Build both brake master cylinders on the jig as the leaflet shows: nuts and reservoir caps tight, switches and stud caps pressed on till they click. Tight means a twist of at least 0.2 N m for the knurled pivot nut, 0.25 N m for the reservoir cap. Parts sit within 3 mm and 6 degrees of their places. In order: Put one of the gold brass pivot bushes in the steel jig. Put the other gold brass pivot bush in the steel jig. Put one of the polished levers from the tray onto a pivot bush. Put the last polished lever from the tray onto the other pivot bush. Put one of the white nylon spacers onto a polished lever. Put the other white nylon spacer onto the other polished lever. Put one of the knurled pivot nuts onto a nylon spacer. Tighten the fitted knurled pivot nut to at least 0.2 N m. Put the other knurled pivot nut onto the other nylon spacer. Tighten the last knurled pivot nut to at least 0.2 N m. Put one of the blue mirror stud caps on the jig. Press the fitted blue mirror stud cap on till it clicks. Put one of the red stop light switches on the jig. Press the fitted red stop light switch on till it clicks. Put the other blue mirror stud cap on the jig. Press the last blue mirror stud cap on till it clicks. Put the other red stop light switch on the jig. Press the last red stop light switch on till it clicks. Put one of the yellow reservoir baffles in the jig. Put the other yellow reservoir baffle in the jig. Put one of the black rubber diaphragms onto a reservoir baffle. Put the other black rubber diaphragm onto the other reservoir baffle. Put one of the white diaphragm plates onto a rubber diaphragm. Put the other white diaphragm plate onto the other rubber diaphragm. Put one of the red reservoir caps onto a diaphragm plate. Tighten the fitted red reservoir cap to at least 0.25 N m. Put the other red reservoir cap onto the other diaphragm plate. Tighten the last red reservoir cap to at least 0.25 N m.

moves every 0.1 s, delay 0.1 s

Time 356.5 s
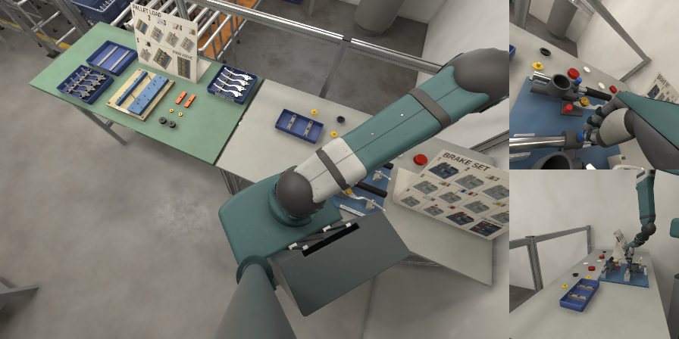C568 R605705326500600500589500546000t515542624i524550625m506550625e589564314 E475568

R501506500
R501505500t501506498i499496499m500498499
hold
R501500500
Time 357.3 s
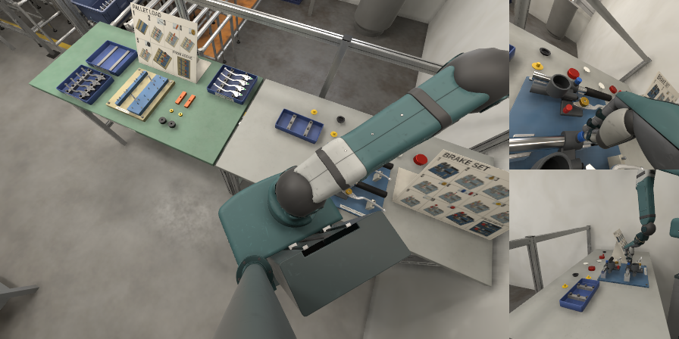C568 R605704326500600500589500546000t515541624i524548625m506550624e589563314 E475568

R500500500t501509497i499497499m499496499
Rt501511496i499497498m499496498
Rt501510497i499498499
Rt501510497i499497498
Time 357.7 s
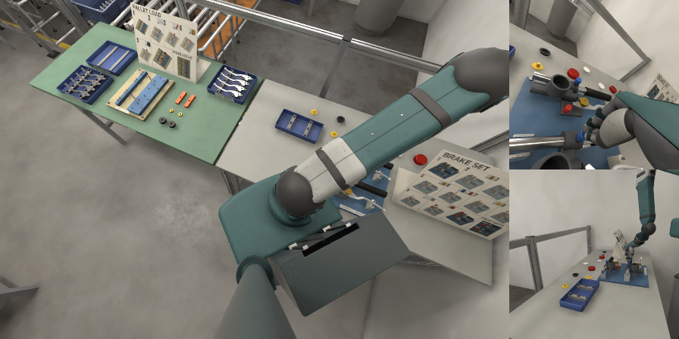C568 R605704326500600500589500546000t515542624i524549625m506549624e589563314 E475568

R500497501
R500489503500500501500
R500481508499498503500
R499478520497494504500
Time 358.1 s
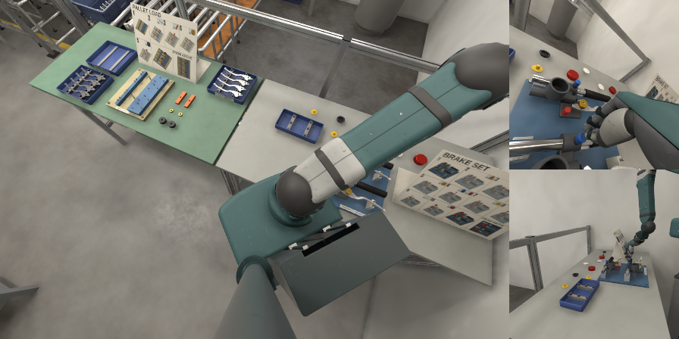C568 R605700328498600499588502547000t515543624i524550625m506550625e585558313 E475568

R498480532497491504500
R495486539499490502500m500496498
R494492538501490499500
R494496528503493496500
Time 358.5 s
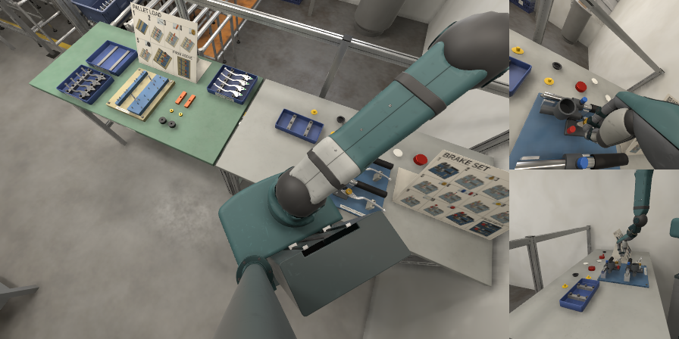C568 R603693343497600497580504560000t515543624i524550625m506550625e575552317 E475568

R495499516504496496500
hold
R499500502501499499500
hold
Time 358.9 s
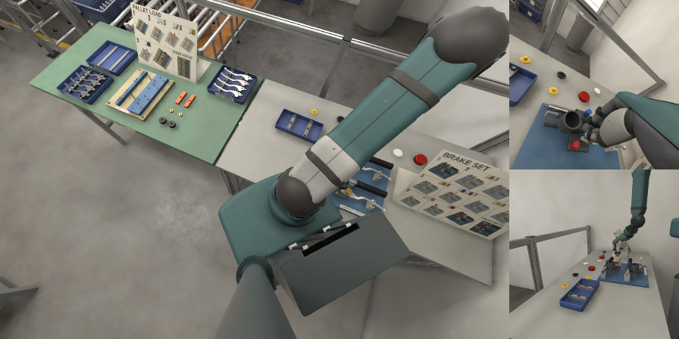C568 R603693346500600500579500562000t515543624i524550625m506550625e575553319 E475568

hold
B499500498
B491500489
R500500500 B479500473
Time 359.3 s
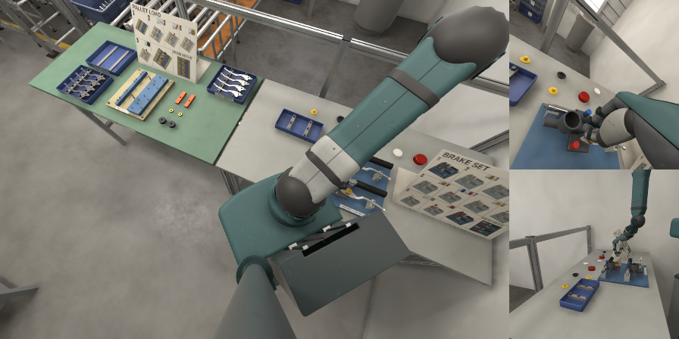C568 R603693345500600499579500562000t515543624i524550625m506550625e574553319 E475568

B467501456
R502499497501501500500 B457502442
B450503433
R500500499 B447503430
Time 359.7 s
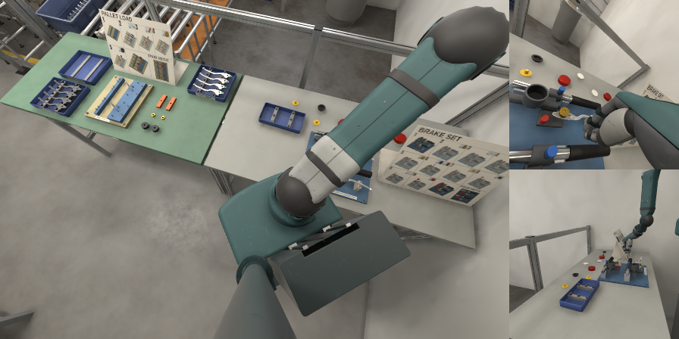C568 R603693346500600500579500561000t515543624i524550625m506550625e572553323 E475568

B448503431
B451503436
B458502445
B469502460
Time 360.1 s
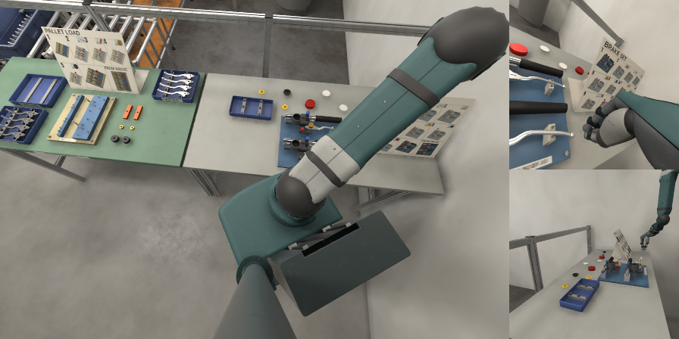C568 R602693346500600501579500561000t515543624i524550625m506550625e574553320 E475568

B482501476
R498500502 B495501490
R498500503 B509500491
R499500502 B522500478
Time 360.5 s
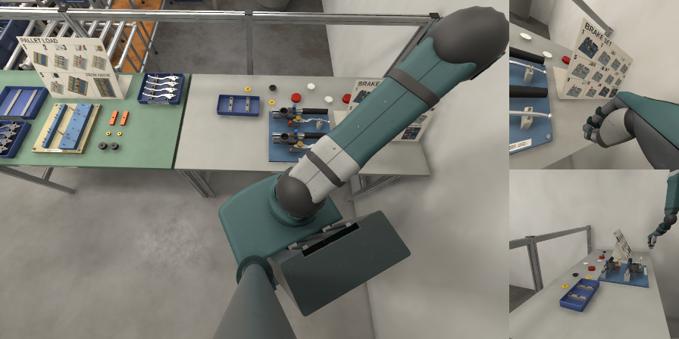C568 R602693346500600501579500561000t515543624i524550625m506550625e574553320 E475568

R500500501 B534499462
B545498448
B554497438
R500501501 B561497431
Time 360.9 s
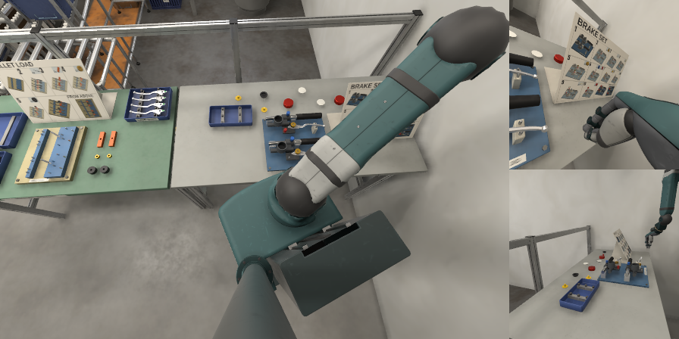C568 R602693346500600501579499561000t515543624i524550625m506550625e575553320 E475568

R501501500 B565496428
B566496426
R501500500 B564496428
B560496433
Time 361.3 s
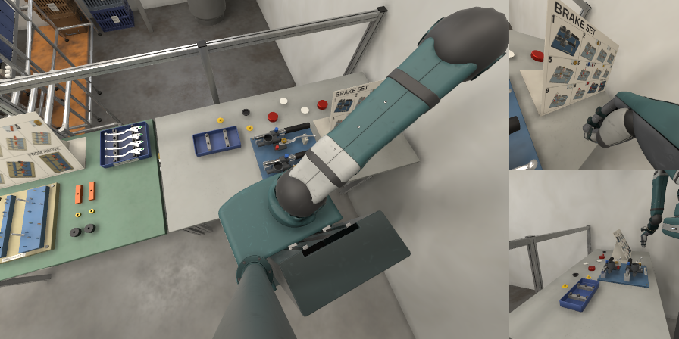C568 R603693345500600500579500561000t515543624i524550625m506550625e575553317 E475568

B553497440
B544498451
B533499464
R500500499 B521499477
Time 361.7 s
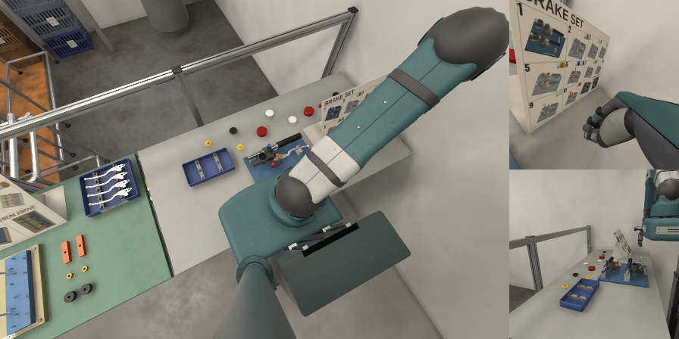C568 R603693345500600500579500561000t515543624i524550625m506550625e575553318 E475568

hold
R500499499
hold
hold
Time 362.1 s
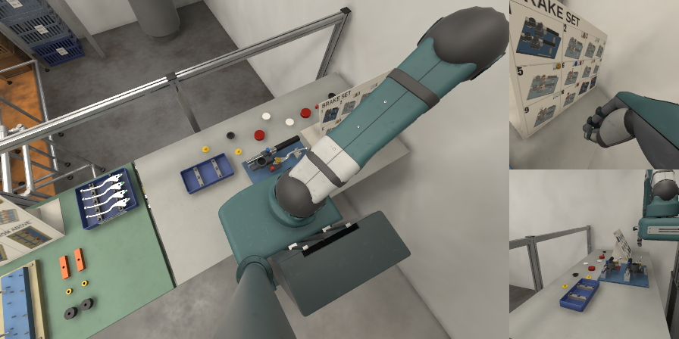C568 R602693346500600501579500561000t515543624i524550625m506550625e575553320 E475568

hold
hold
hold
R498492509500498501500t501508497
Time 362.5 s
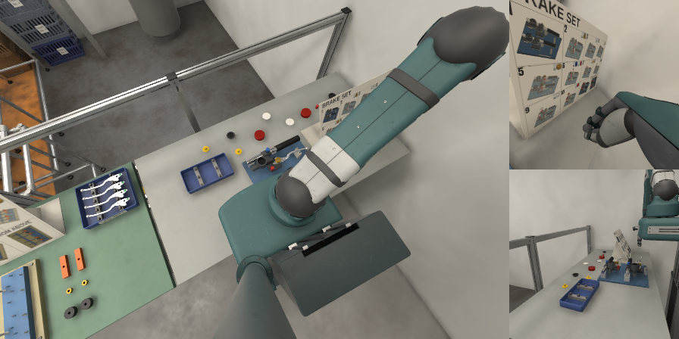C568 R603693346500600501579500561000t515543624i524550625m506550625e575553320 E475568

R496484520499495502500t501501499i500502500m500503500
R495477532498493502500t500489500i501511501m500513501
R494474539499491502500t500482500i500513500m500515500
R494471542499491501500t500483501i500516501m500516501
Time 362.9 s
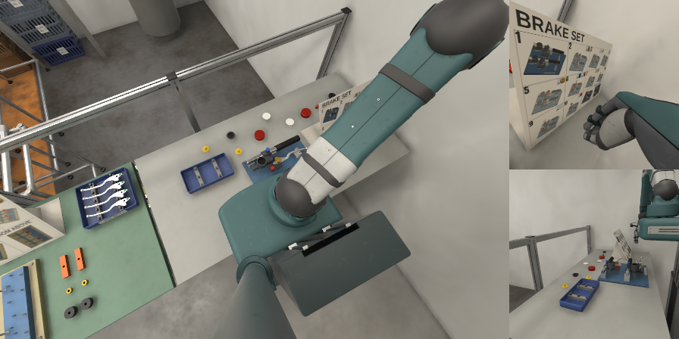C568 R601684358498600498573503568010t515535624i525558625m506560625e566546319 E475568

R493470542499491501500i499511500
R492470543499491501500m500505500
R491471544500492501500
R492472545500492500500
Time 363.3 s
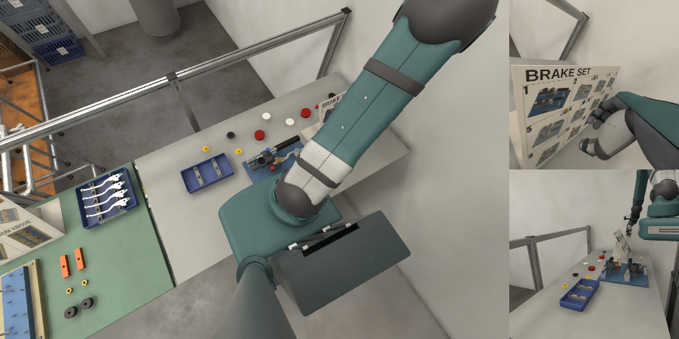C568 R598672375497600497564504577030t515525625i524569625m506569625e557541319 E475568

R493473546500492500500
R493477547501493500500
R494481549501494500500
R494488551501494500500
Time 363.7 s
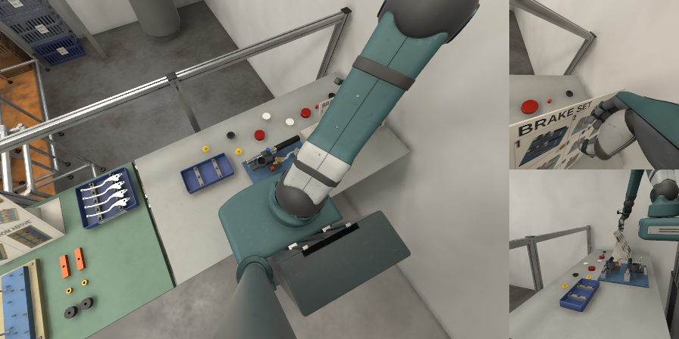C568 R596661397498600497554504584030t515524625i524569625m506570625e553542322 E475568

R494497552501494499500
R494510549501494499500
R494522545500495500500
R495532540500496501500
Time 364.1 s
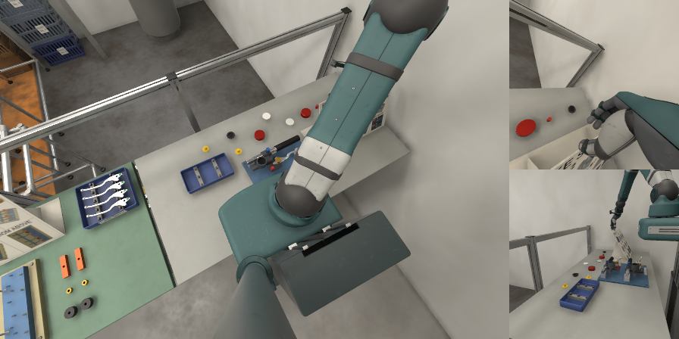C568 R594665415498600496548504588030t515524625i524569625m506570625e554550334 E475568

R495539535499496501500
R495543530499497501500
R496545526499497501500
R497546523498498501500
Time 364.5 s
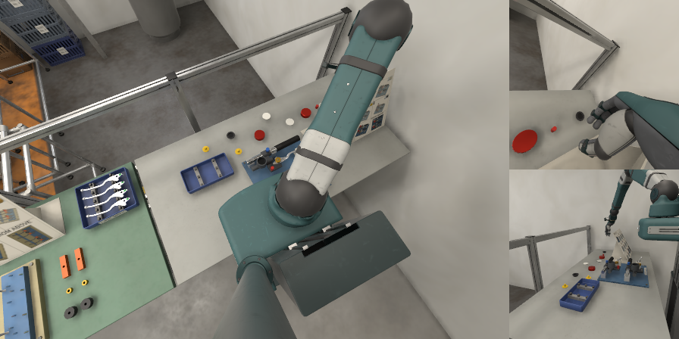C568 R592684430497600493543508590030t515524625i524569625m506570625e557567347 E475568

R497547521498498501500
R497549518497498501500
R498549515497499501500
R498545511498499501500
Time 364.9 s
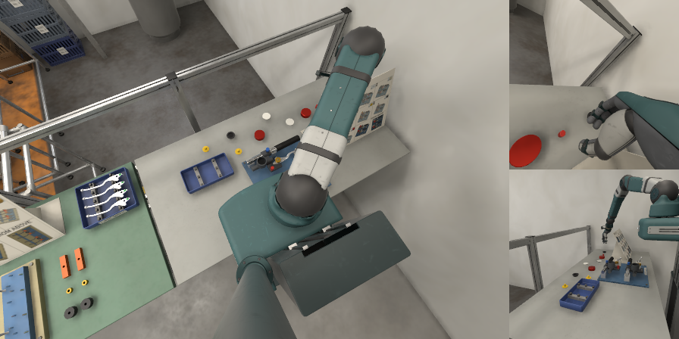C568 R591702436495599488540513590030t515524625i524569625m506570625e559586356 E475568

R499538506498500501500
R499528502
R500520501500500500500
R500512500
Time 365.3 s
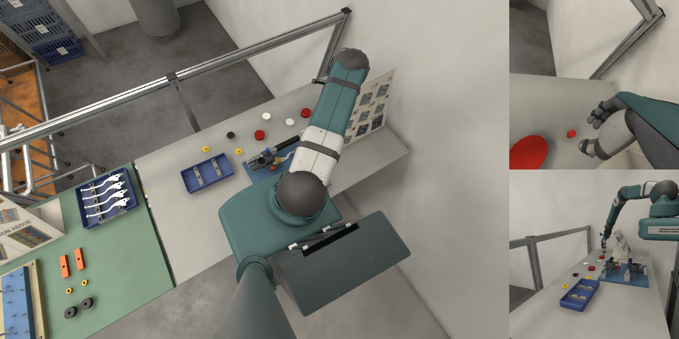C568 R591715438493599486540516590030t515524625i524569625m506570625e560599359 E475568

R500507500
R500503500
hold
hold
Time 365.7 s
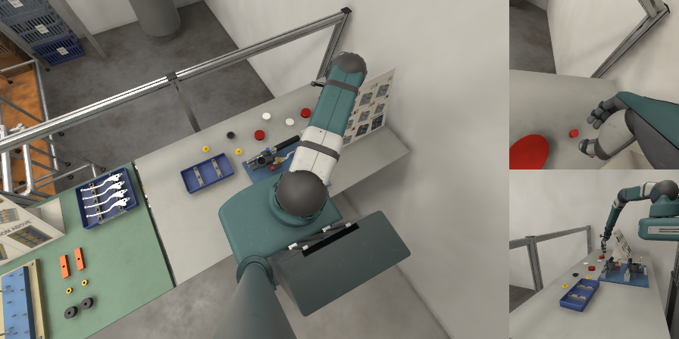C568 R591717438494599486540515590030t515524625i524569625m506570625e560600359 E475568

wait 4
R501500499
hold
hold
hold
R495510502500499500500
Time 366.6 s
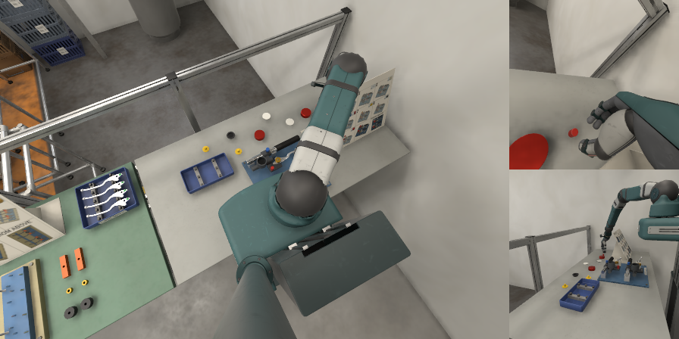C568 R591717438494599486540515590030t515524625i524569625m506570625e560600359 E475568

R491520504
R493523503499499500500
R498520501
R500515500
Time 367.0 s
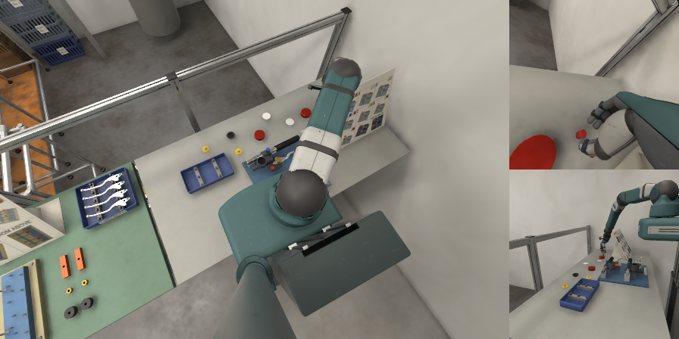C568 R589725439494599485538517591030t515524625i524569625m506570625e559608360 E475568

R500511499
R500507500
R500504500
R500502500
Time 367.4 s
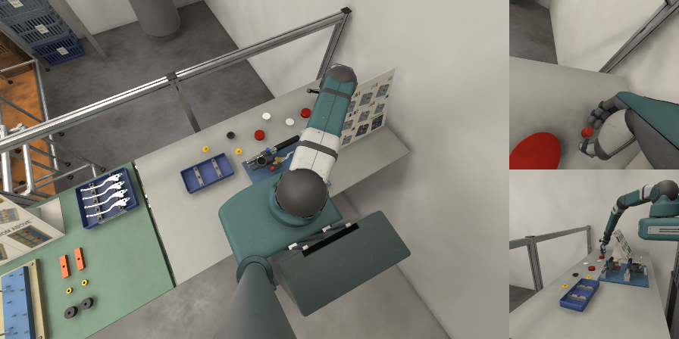C568 R589729439494599485538516591030t515524625i524569625m506570625e559612360 E475568

hold
hold
R500500500t500506500i500495500m500495500
hold
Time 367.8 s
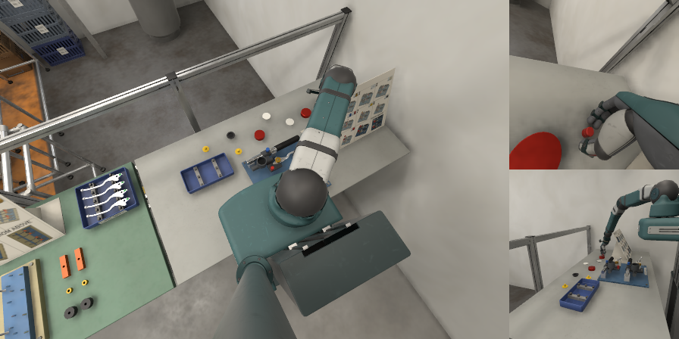C568 R589729439494599485539516591025t515527625i524567625m506567625e559612360 E475568

Rt500506500i500495500m500495500
Rt500505500i500495500m500495500
Rt500504500i500495500m500495500
Rt500505500i500495500m500495500
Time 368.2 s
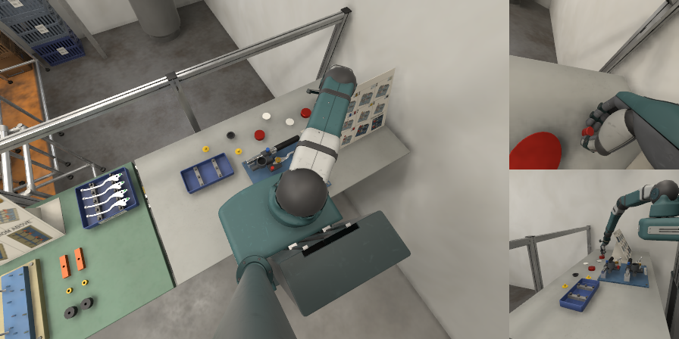C568 R589729439494599485539516591013t516533625i524561626m506561625e559612360 E475568

Rt499505500i500495500m500495500
Rt499500500i500499500m500495500
Rt500502499i500498499m500499500
R500500500500500500500t501507498i499497499m500499499
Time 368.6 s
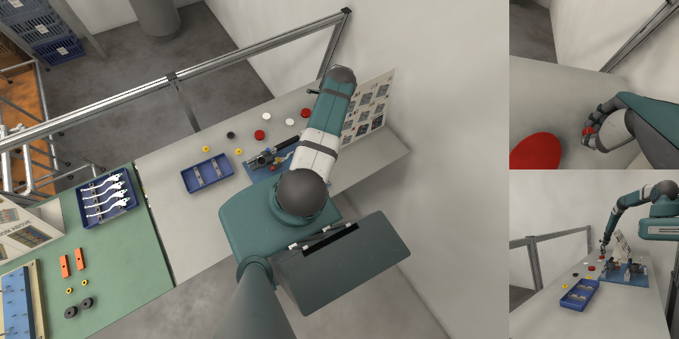C568 R589729439494599485539516591011t515533625i524559626m506558626e559612360 E475568

Rt501508498
hold
Ri500496499m500498499
R500499500
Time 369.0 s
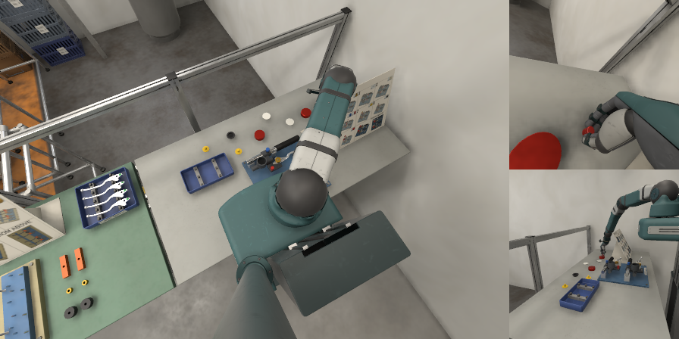C568 R589729439494599485539516591009t515535625i524559626m506559625e559612360 E475568

R500489500i499496499
R498477498
R489467491501499500500
R478464483502498499500
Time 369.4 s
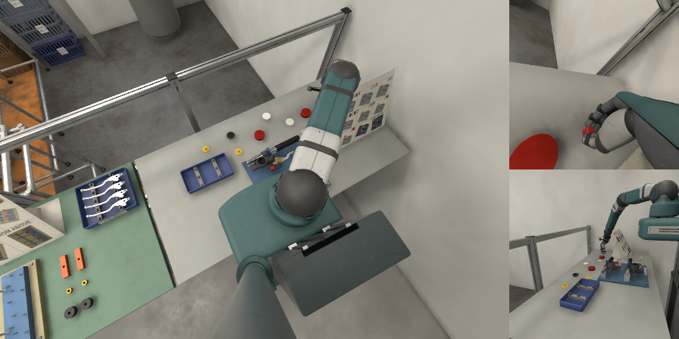C568 R586719437494599487538515591009t515535625i524559626m506559625e558602359 E475568

R470466476502496499500t501506498
R465471472502496499500t501507498i499495498m500497498
R462476470502496499500
R460479470502495500500m500497499
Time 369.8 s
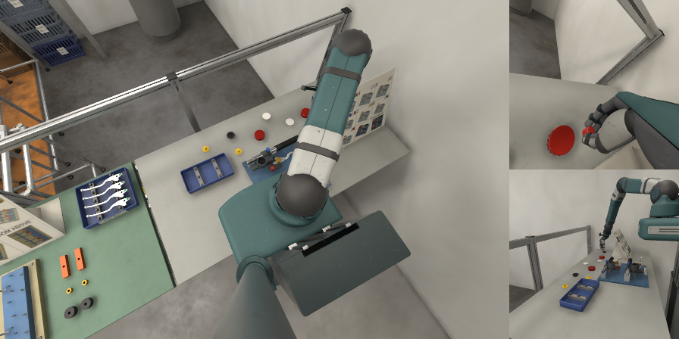C568 R571707425497600491532510594009t515535624i524559626m506558625e552580356 E475568

R458481469501494500500
R457483468502494500500
R458486468503494499500
R458488468503493499500
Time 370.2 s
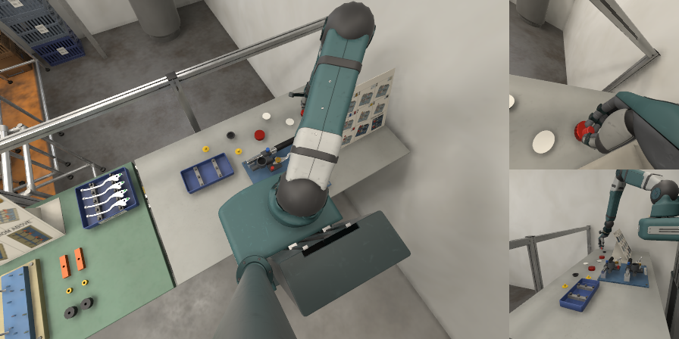C568 R554700412499600495524505597009t515535624i524559626m507558625e544566351 E475568

R458487469502492499500
R459486470503492500500
R464488474503494500500
R471491480502495500500
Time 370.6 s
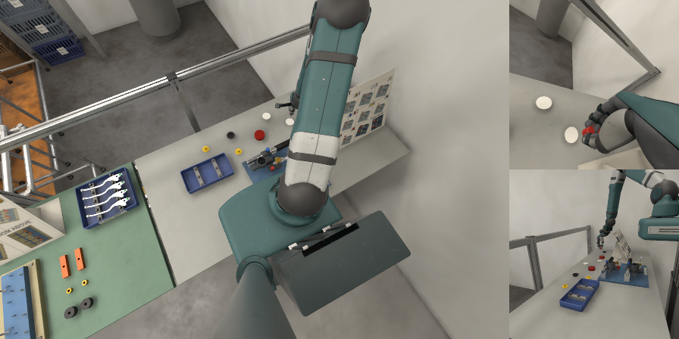C568 R541695401500600499515501599009t515535624i524559626m507558625e536558347 E475568

R483495490501497500500
hold
hold
R499500501
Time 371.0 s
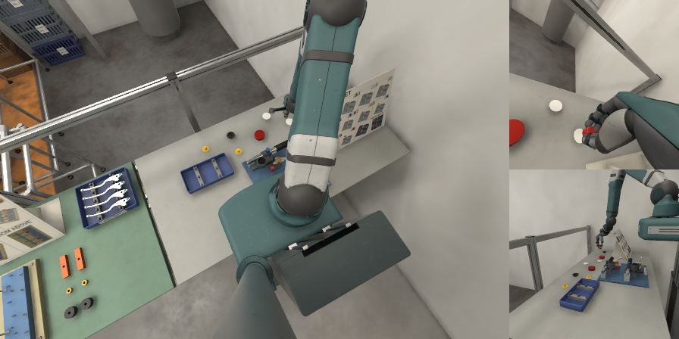C568 R536694398500600500512500599009t515535624i524559626m507558625e534556346 E475568

hold
hold
B497500500
R500500500500500500500 B489500499
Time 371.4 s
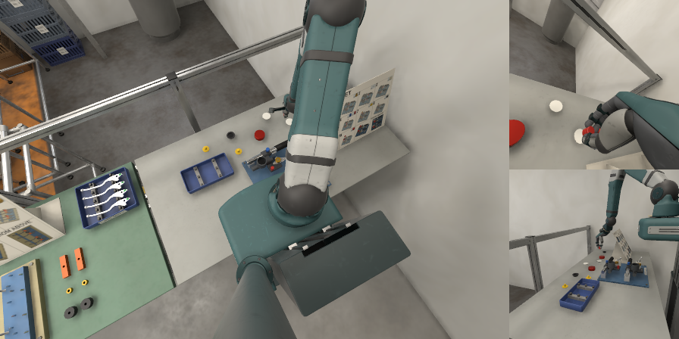C568 R536694398500600500512500599009t515535624i524559626m507558625e534556345 E475568

B477500497
B465500493
B454501489
B445501488
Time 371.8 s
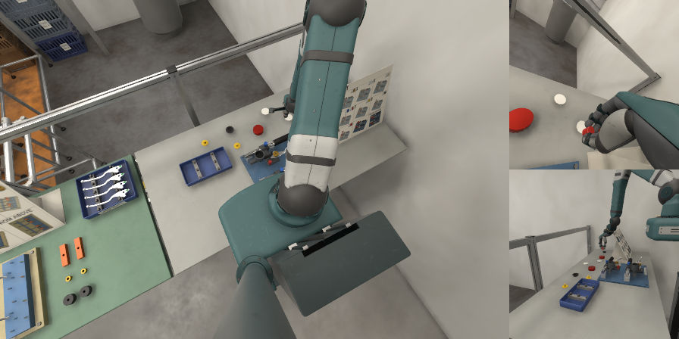C568 R536694398500600500512500599009t515535624i524559626m507558625e532556348 E475568

B439502489
B436502490
B434502492
B435502494
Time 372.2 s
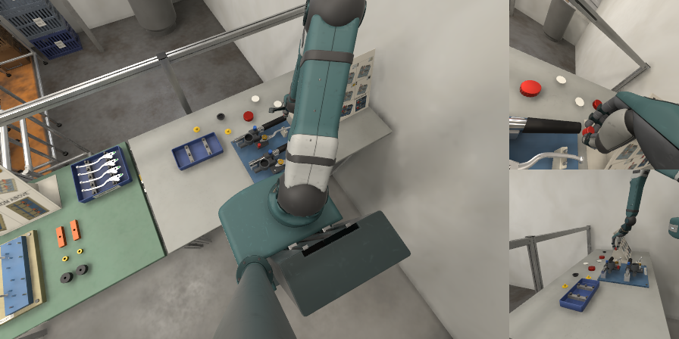C568 R536694399500600500512500599009t515535624i524559626m507558625e532556349 E475568

B439502495
B445502497
B453502498
B463502500
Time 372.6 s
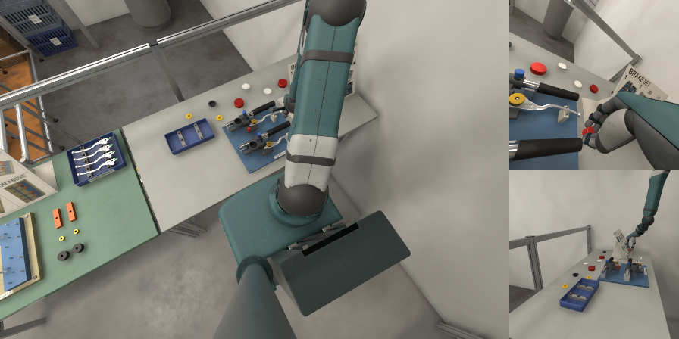C568 R536693399500600500512500599009t515535624i524559626m507558625e532556348 E475568

B475502502
B488502503
hold
hold
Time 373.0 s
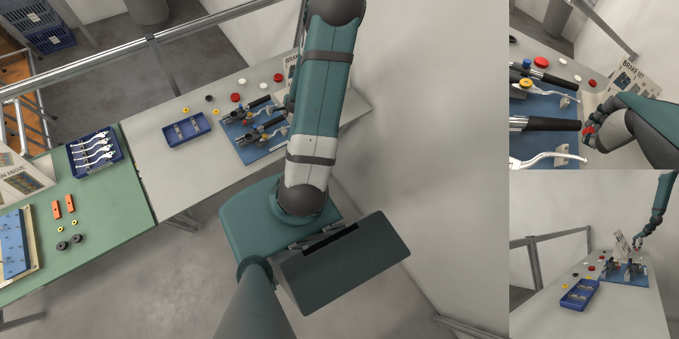C568 R536694398500600500512500599009t515535624i524559626m507558625e534556346 E475568

hold
hold
hold
hold
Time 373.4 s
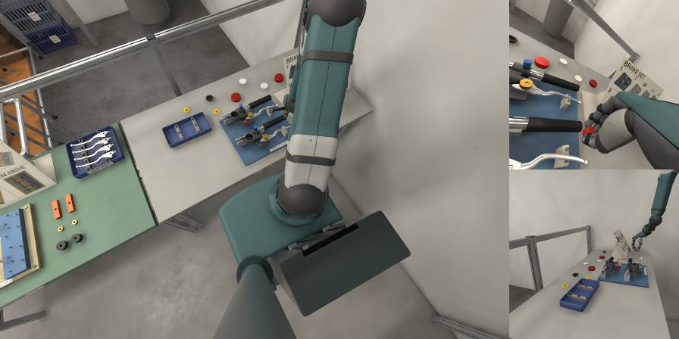C568 R536694399500600500512500599009t515535624i524559626m507558625e534556346 E475568

R494503492498499500500 B500500500
R488504481497497500500
R479504472495495500500t502507498
R471503467493493501500
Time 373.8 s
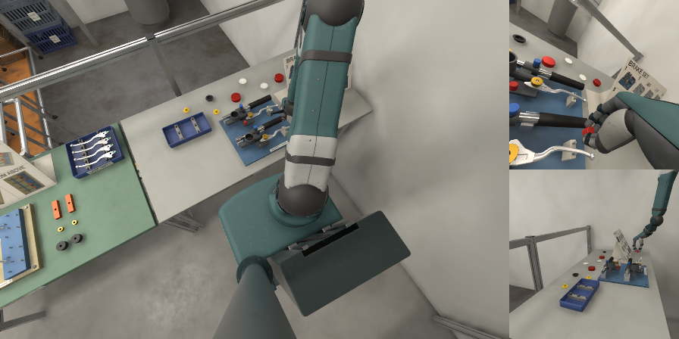C568 R530695390500600495507505600009t515535624i524559626m507558625e531555345 E475568

R465502466493491500500
R463503467495490500500
R462508470496489500500
R463516473495489500500
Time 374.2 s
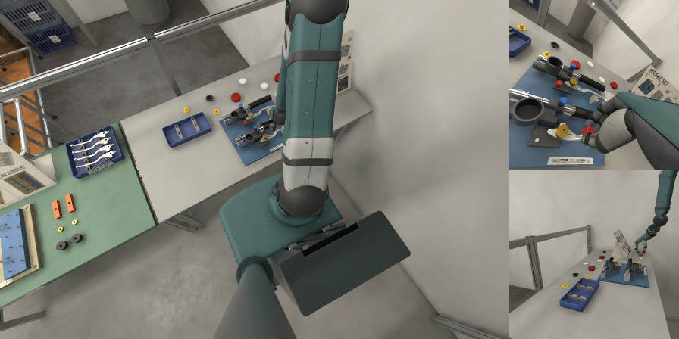C568 R517697378501599488494512599009t516535624i524559626m506558625e522554344 E475568

R468522478496491500500
R475523485497493500500
R484520491499496500500
R492517495500498500500
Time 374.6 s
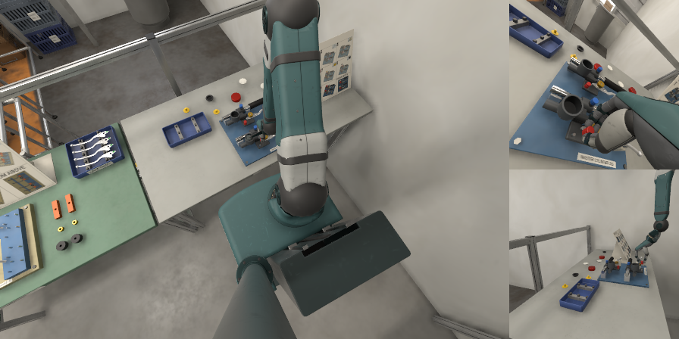C568 R507707370503599484483516597009t516535624i524559626m506558625e515561349 E475568

R497512498
R499506500
R499503500
hold
